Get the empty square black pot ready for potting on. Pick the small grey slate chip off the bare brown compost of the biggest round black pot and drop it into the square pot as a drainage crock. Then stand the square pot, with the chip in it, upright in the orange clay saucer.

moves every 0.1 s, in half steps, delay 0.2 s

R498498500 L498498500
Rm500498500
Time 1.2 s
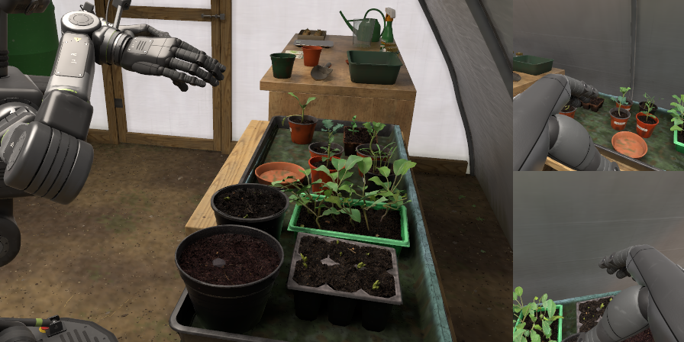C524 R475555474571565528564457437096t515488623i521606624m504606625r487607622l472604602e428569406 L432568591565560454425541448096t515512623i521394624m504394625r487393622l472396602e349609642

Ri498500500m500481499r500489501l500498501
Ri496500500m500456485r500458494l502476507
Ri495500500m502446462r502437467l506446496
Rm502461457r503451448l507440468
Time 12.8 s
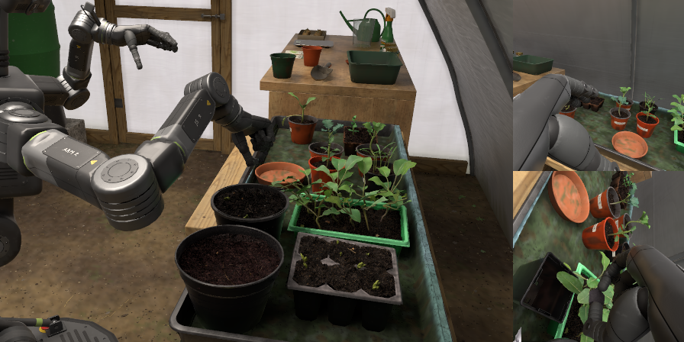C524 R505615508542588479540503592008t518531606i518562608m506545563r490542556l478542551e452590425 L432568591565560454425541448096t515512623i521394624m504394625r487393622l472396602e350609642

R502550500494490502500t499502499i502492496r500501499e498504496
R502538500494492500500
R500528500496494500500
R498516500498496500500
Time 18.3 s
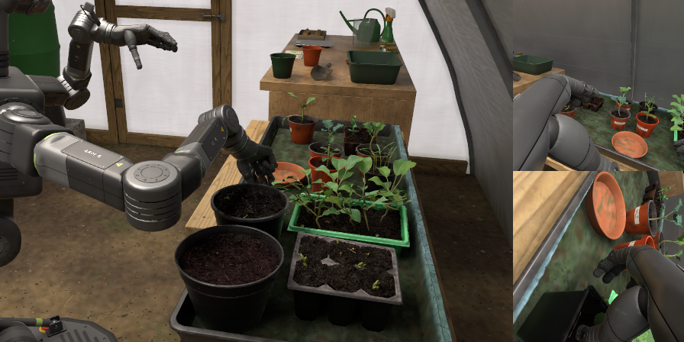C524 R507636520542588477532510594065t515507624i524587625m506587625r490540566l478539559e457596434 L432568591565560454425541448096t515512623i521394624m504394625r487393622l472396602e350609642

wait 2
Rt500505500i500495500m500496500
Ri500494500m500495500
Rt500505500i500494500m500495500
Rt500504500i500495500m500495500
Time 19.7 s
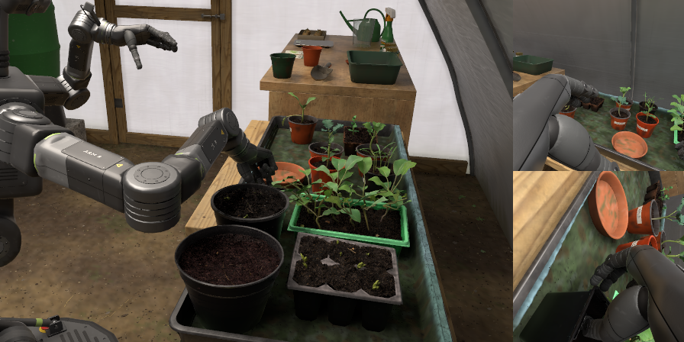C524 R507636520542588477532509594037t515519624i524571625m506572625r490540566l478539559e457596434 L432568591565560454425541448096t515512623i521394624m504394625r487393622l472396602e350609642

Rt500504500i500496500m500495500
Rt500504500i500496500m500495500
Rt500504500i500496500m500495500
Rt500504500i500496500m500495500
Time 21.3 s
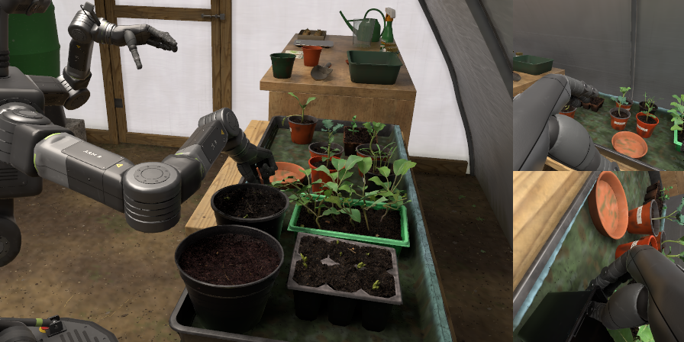C524 R507636520542588477532509594000t515537625i524552626m506551626r490540566l478539559e457596434 L432568591565560454425541448096t515512623i521394624m504394625r487393622l472396602e350609642

Rt501515495i499492497m499492496r500500497
Rr500500497l501500498
Rr500500497l500500498
hold
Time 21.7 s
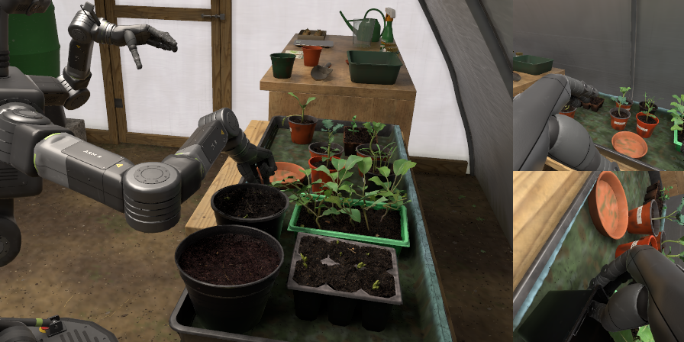C524 R507636520542588477532509594000t515538624i524552625m506551625r490540562l479539556e457596434 L432568591565560454425541448096t515512623i521394624m504394625r487393622l472396602e350609642

Rt502516494i497494497r500501497l500501498
hold
R494490500
R488480502i498493497r500501498l500501498
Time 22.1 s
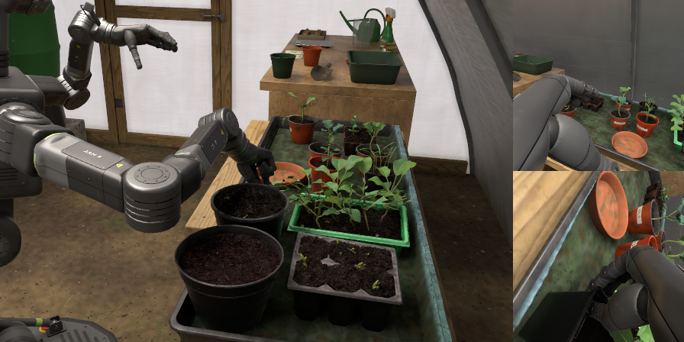C524 R507636520542588477532509594000t515538624i524551625m506550625r490541559l479540553e457596434 L432568591565560454425541448096t515512623i521394624m504394625r487393622l472396602e350609642

R480468507500498500500
R472458511500494500500
R469450523500490500500i499492497r499501499l500501499
R465446535498486500500
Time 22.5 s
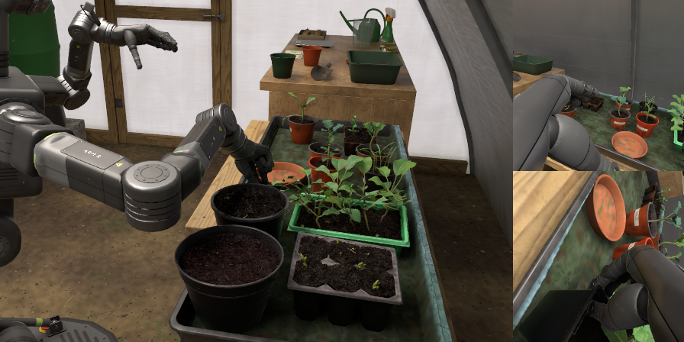C524 R504632521543588477531509595000t515538624i523552625m506550625r490542556l478541551e457595434 L432568591565560454425541448096t515512623i521394624m504394625r487393622l472396602e350609642

R478458557498484500500e523488543
R498474576500482500500
R515488590500480500500
R521496595500478500500
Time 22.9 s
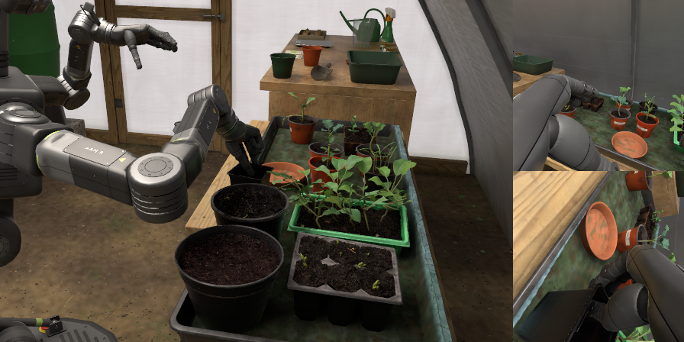C524 R499623530545587481521510597000t516538624i524552625m506550625r489542556l478542551e462593442 L432568591565560454425541448096t515512623i521394624m504394625r487393622l472396602e350608642

R525498595500478500500
R525500593500478500500
R523500587502480500500
R523500583502482498500
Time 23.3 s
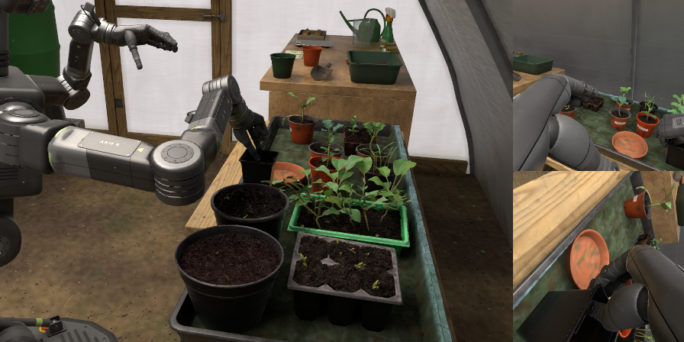C524 R505623550546588488506511599000t516538624i524552625m506550625r489542556l478542551e467594460 L432568592565560454425541448096t515512623i521394624m504394625r487393622l472396602e350609642

R524502577502482498500
R524504569500484498500
R522508559500486500500t500515494r500501500e500496562
R520510553502488500500e498496556
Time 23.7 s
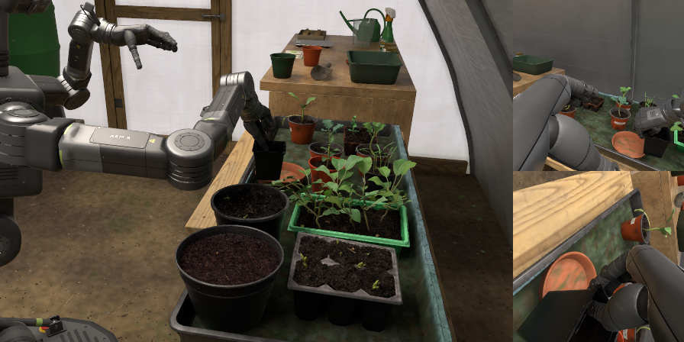C524 R510624567548588494493510599000t516538624i524552625m506550625r489542556l478542551e468594476 L432568592565560454425541448096t515512623i521394624m504394625r487393622l472396602e350608642

R519512545502488500500
R517510537502490498500
R515512528500492498500
R513510522500494498500
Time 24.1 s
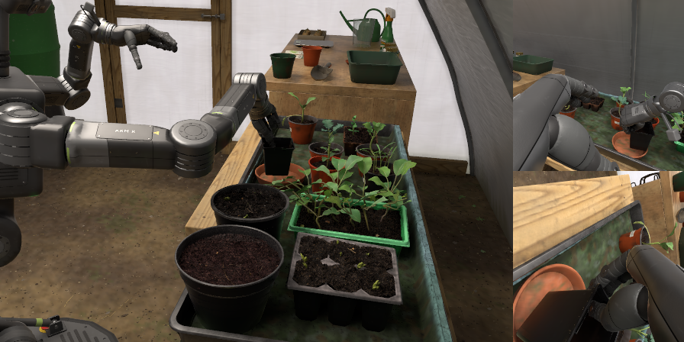C524 R515626578547588499484510598000t515538624i524552625m506550625r490543556l478542551e468594487 L432568592565560454425541448096t515512623i521394624m504394625r487393622l472396602e350608642

R506506514
R500500504502498500500
R500498498
hold
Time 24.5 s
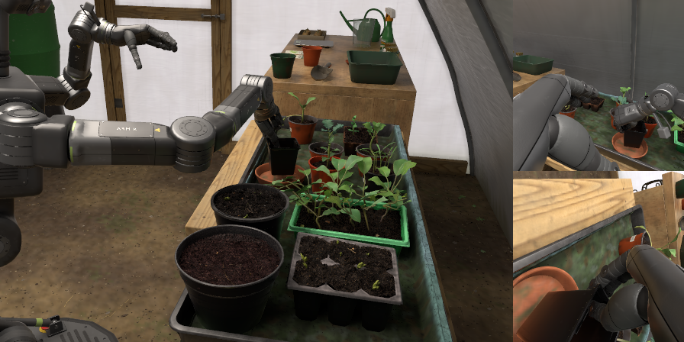C524 R517629583548588500480510598000t515538624i524552625m506550625r490543556l478542551e467595491 L432568592565560454425541448096t515512623i521394624m504394625r487393622l472396602e350608642

R498498498
hold
R496502498
R494508498
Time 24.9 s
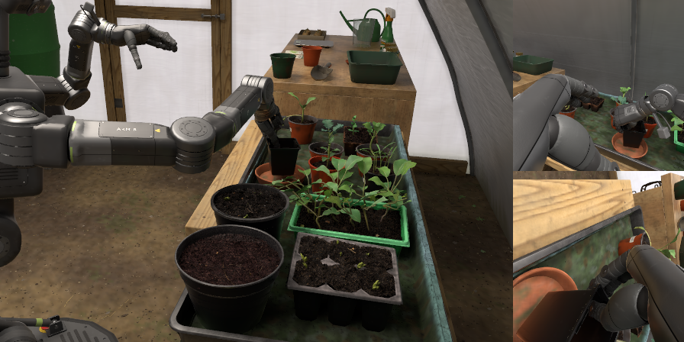C524 R517629582548588501480510598000t515538624i524552625m506550625r490543556l478542551e467595491 L432568592565560453425541448096t515512623i521394624m504394625r487393622l472396602e350609642

R494510498
R494508498
R494506498
R496508498
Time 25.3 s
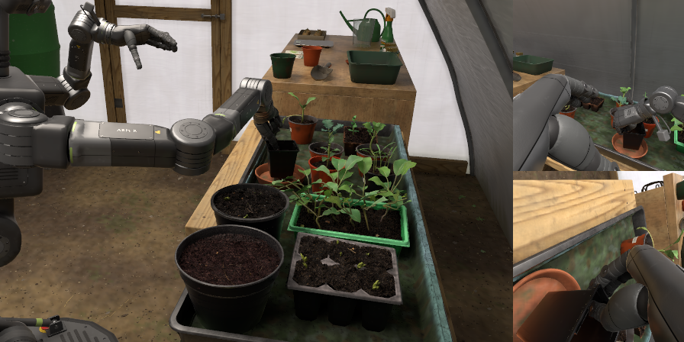C524 R516631582548588501480510598000t515538624i524552625m506550625r490543556l478542551e467596490 L432568592565560453425541448096t515512623i521394624m504394625r487393622l472396602e350609642

R498510498
R498510498
R498510498
R498510500
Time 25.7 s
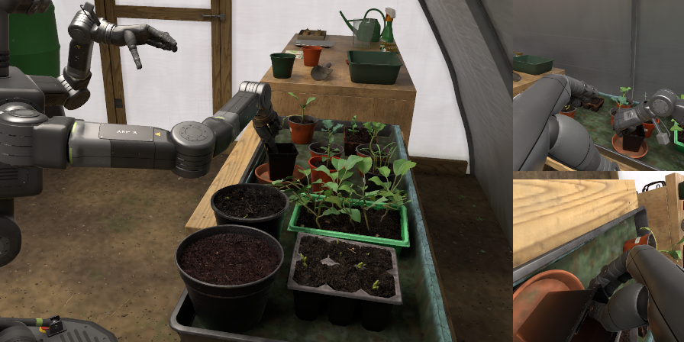C524 R516633582548588501480510598000t515538624i524552625m506550625r490543556l478542551e467597490 L432568592565560454425541448096t515512623i521394624m504394625r487393622l472396602e350609642

hold
R498500498
R498498498
hold
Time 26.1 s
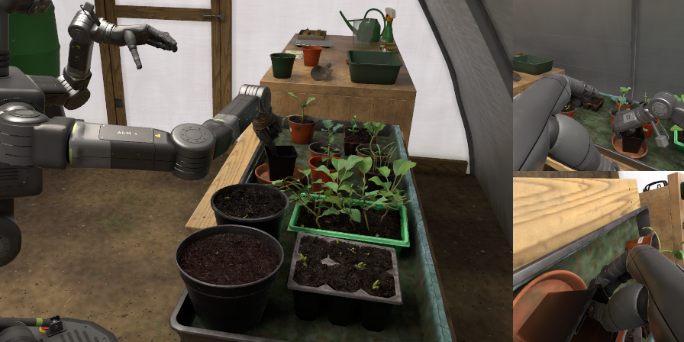C524 R516635582548588501480510598000t515538624i524552625m506550625r490543556l478542551e467598490 L432568592565560454425541448096t515512623i521394624m504394625r487393622l472396602e350608642

hold
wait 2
R500500496
hold
hold
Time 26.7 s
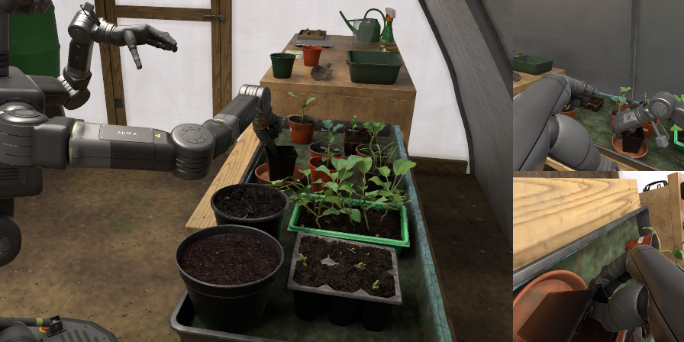C524 R516635582548588501480510598000t515538624i524552625m506550625r490543556l478542551e467598490 L432568592565560453425541448096t515512623i521394624m504394625r487393622l472396602e350609642

hold
Rt501510497i499495498m500495498
Rt500502500i500499500m500499500
Rt500499500i500501500m500501500
Rt500499500i500502500m500502500
Rt500499500i500502500m500502500
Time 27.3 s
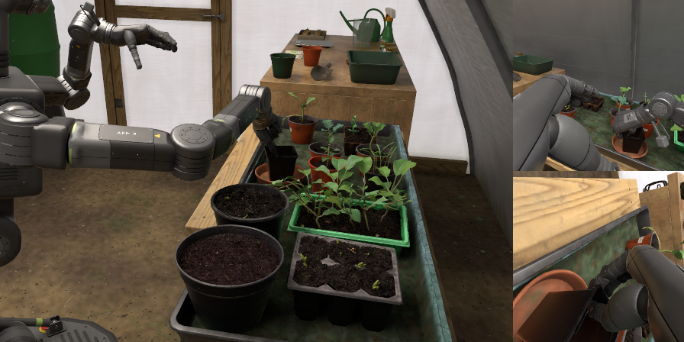C524 R516635582548588501480509598000t515537624i524552626m506551626r490543556l478542551e467598489 L432568592565560453425541448096t515512623i521394624m504394625r487393622l472396602e350609642

Rt500498500i500503500m500503500
Rt500493500i500508500m500509500r500499502l500499501
Rt500488500i500513500m500515500r500500504l501497503
Rt500484500i500517500m500518500r500499505l500499504
